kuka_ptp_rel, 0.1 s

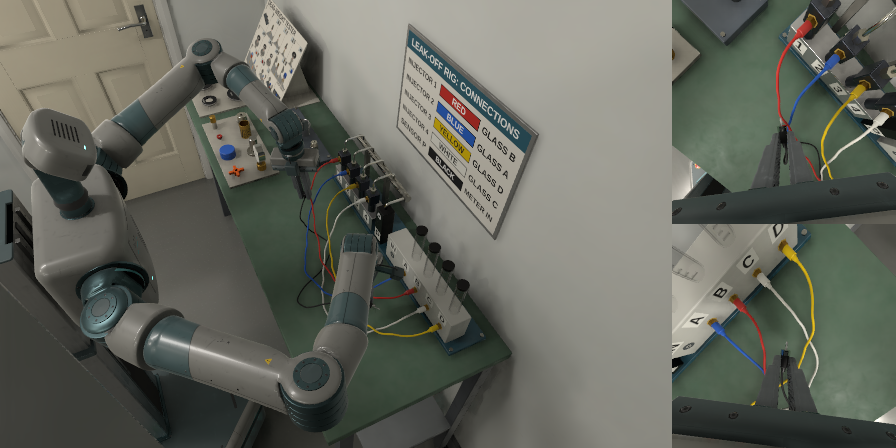R joints 105 51 -108 109 -89 75 -71, 608 -284 73, 14 4 -99, -78 -62 -13, 12. L joints 108 30 -103 108 -84 78 -49, 594 98 126, 14 -3 -99, 80 -59 13, 12. Torso joints 680. Base. Camera 276 -831 1129, 27 59 -76, 91 -42 -1

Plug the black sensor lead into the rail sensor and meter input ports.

R: PTP_REL {A1 -0.55, A2 -1.31, A3 0.78, A4 -1.26, A5 0.77, A6 -0.81, A7 -3.81}
R: GRIP(0.0)
L: PTP_REL {A1 -0.19, A2 -1.61, A3 0.59, A4 -2.05, A5 0.32, A6 -0.92, A7 -4.03}
L: GRIP(0.3)
